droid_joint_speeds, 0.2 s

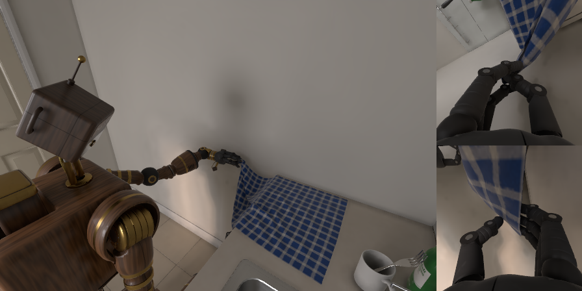R joints -16 16 88 -160 -40 -84, 536 -361 668, 93 -5 36, 0 -99 -14, 22, tips 0 -20 145, 23 20 147, 0 20 146, -23 19 146. L joints 62 -20 36 -104 66 70, 740 -222 952, 14 -99 0, 50 7 -86, 0, tips 0 -2 141, 23 13 140, 0 -14 150, -23 12 140. Torso joints 548. Camera -137 -731 1569, 72 53 -45, 59 -81 -2

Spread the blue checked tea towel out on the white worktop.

[0.00, 0.00, 0.00, 0.00, 0.00, 0.00, 0.88, 0.000, 0.007, -0.001, 0.000, -0.014, 0.000, 0.000, -0.016, 0.000, 0.000, -0.015, 0.000, 0.00, 0.00, 0.00, 0.00, 0.00, 0.00, 1.00, 0.000, 0.000, 0.000, 0.000, 0.000, 0.000, 0.000, 0.000, 0.000, 0.000, 0.000, 0.000, 0.000]
